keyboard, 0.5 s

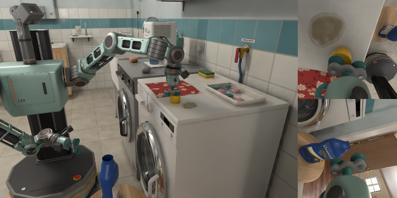R -317 533 778, 91 -1 -41, 0 -100 1, 40. L 102 333 873, 0 100 0, -97 0 -23, 0. Camera 1212, 0 37 93, 100 0 0

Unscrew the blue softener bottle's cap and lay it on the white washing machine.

L> r2 w1 l1 z40
